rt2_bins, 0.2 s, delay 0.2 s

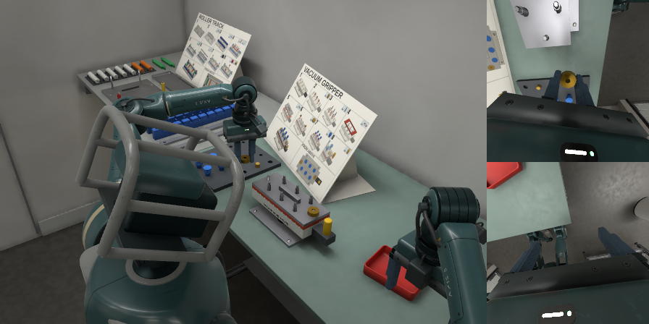R 376 -282 200, 0 0 -100, 0 -100 0, 110. L 457 354 133, 0 0 -100, -95 31 0, 27. Base. Camera -160 -534 821, 48 69 -54, 82 -57 -1

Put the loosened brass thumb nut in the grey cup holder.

0 128 128 128 128 128 128 0 119 145 119 128 129 57 215 128 128 128
